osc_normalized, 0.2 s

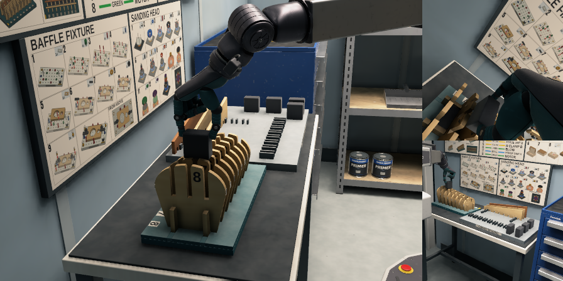R 797 376 212, 0 0 -100, 99 -12 0, 26, tips 14 13 122, 14 76 123, 7 32 70, -8 29 64, -17 31 56. Base. Camera 625 1204 518, 16 -92 -36, -99 -15 -4

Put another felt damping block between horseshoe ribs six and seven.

[-0.001, 0.005, -0.020, 0.000, 0.000, 0.000, 0.75, -0.005, 0.000, -0.006, 0.000, 0.000, 0.000, 0.000, 0.000, 0.000, 0.000, 0.000, 0.000, 0.000, 0.000, 0.000, 0.000, 0.000, 0.000]
